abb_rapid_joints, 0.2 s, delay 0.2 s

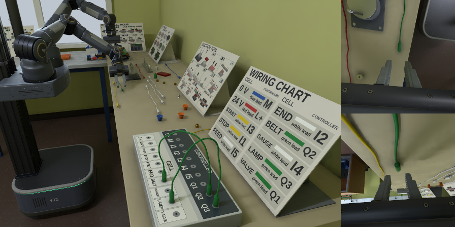R joints -64 95 -64 86 12 58 -72, 471 -135 817, 4 -77 -64, 100 5 0, 29. L joints 39 39 55 103 -56 69 -48, 455 234 923, 0 -1 -100, -100 -5 0, 26. Torso joints 505. Base. Camera 393 -1525 1267, 23 88 -42, 97 -26 0
T_ROB_R: MoveAbsJ [-64.3,95.3,-63.7,86.3,12.1,58.2,-71.7], vmax, fine, tool0;
T_ROB_R: g_MoveTo 28.6;
T_ROB_L: MoveAbsJ [39.0,38.9,54.6,103.4,-55.6,68.9,-48.1], vmax, fine, tool0;
T_ROB_L: g_MoveTo 25.6;
Set_torso [505.5];
Set_base [0.0,0.0,0.0];

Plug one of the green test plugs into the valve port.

T_ROB_R: MoveAbsJ [-63.3,97.1,-62.6,85.2,12.5,57.3,-70.3], vmax, fine, tool0;
T_ROB_R: g_MoveTo 23.6;
Set_base [0.0,0.2,0.0];
